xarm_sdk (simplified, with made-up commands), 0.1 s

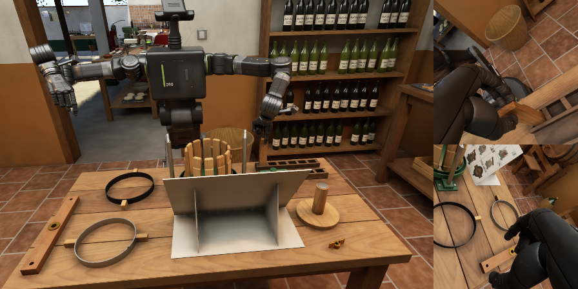R 410 -390 346, 0 0 -100, 76 64 0, 35, tips 14 12 124, 15 81 125, 7 44 74, -10 40 66, -22 39 60. L 384 381 159, 0 0 -100, 100 0 0, 16, tips 15 -31 124, 24 -61 126, 7 -63 126, -10 -40 66, -22 -39 60. Base. Camera 1398 84 664, -89 7 -45, 9 100 -2
right.set_servo_cartesian([409.9, -390.4, 346.1, 179.8, 0.2, 130.1])
right.set_gripper_position(314)
right.move_thumb(14.4, 12.1, 124.4)
right.move_index(14.7, 81.4, 125.4)
right.move_middle(6.6, 43.6, 73.7)
right.move_ring(-9.8, 40.4, 66.0)
right.move_little(-21.6, 39.0, 59.9)
left.set_servo_cartesian([383.5, 380.7, 158.7, 179.9, 0.2, 90.0])
left.set_gripper_position(143)
left.move_thumb(14.8, -30.9, 124.3)
left.move_index(24.1, -61.5, 125.8)
left.move_middle(6.7, -62.6, 125.5)
left.move_ring(-10.0, -40.0, 66.1)
left.move_little(-21.7, -39.3, 59.5)
base.move(0.0, 0.0, 0.0)

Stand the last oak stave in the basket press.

right.set_servo_cartesian([409.8, -390.5, 346.2, 179.8, 0.1, 130.1])
right.set_gripper_position(310)
right.move_thumb(14.5, 12.1, 124.4)
right.move_index(14.7, 81.5, 125.4)
right.move_middle(6.6, 43.7, 73.8)
right.move_ring(-9.8, 39.9, 65.6)
right.move_little(-21.1, 39.3, 59.1)
left.set_servo_cartesian([383.4, 381.1, 148.7, 179.8, 0.2, 90.0])
left.set_gripper_position(69)
left.move_thumb(14.8, -34.7, 124.3)
left.move_index(24.1, -55.6, 125.8)
left.move_middle(6.7, -56.7, 125.5)
left.move_ring(-10.0, -40.0, 66.2)
left.move_little(-21.3, -38.6, 59.0)
base.move(-0.1, 0.0, 0.0)
